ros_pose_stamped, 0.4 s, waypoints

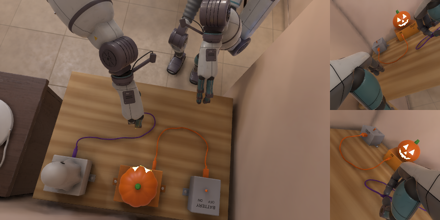R 753 -64 41, 2 -1 -100, 82 57 1, 0, tips 24 44 133, 27 69 135, 9 56 79. L 542 101 62, 14 8 -99, -87 -46 -16, 119, tips 21 14 152, 30 -130 154, 6 -130 154. Base. Camera 935 65 793, -31 -5 -95, -41 91 9
right_pose: {position: {x: 0.7530, y: -0.0644, z: 0.0406}, orientation: {x: 0.462, y: 0.887, z: 0.002, w: 0.012}}
right_gripper: {position: 0.0000}
right_thumb: {thumb_x: 0.0236, thumb_y: 0.0443, thumb_z: 0.1326}
right_index: {index_x: 0.0274, index_y: 0.0689, index_z: 0.1354}
right_middle: {middle_x: 0.0086, middle_y: 0.0562, middle_z: 0.0786}
left_pose: {position: {x: 0.5420, y: 0.1007, z: 0.0618}, orientation: {x: -0.854, y: 0.514, z: -0.041, w: 0.072}}
left_gripper: {position: 0.1190}
left_thumb: {thumb_x: 0.0214, thumb_y: 0.0136, thumb_z: 0.1519}
left_index: {index_x: 0.0299, index_y: -0.1296, index_z: 0.1536}
left_middle: {middle_x: 0.0058, middle_y: -0.1301, middle_z: 0.1545}
base: {forward: 0.0000, left: 0.0000, turn_left: 0.000}

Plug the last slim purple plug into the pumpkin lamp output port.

right_pose: {position: {x: 0.7831, y: -0.0471, z: 0.0402}, orientation: {x: 0.244, y: 0.970, z: 0.007, w: 0.006}}
right_gripper: {position: 0.0006}
right_thumb: {thumb_x: 0.0261, thumb_y: 0.0565, thumb_z: 0.1271}
right_index: {index_x: 0.0304, index_y: 0.0567, index_z: 0.1286}
right_middle: {middle_x: 0.0086, middle_y: 0.0563, middle_z: 0.0787}
left_pose: {position: {x: 0.5425, y: 0.1010, z: 0.0624}, orientation: {x: -0.854, y: 0.514, z: -0.041, w: 0.072}}
base: {forward: 0.0001, left: 0.0000, turn_left: 0.000}
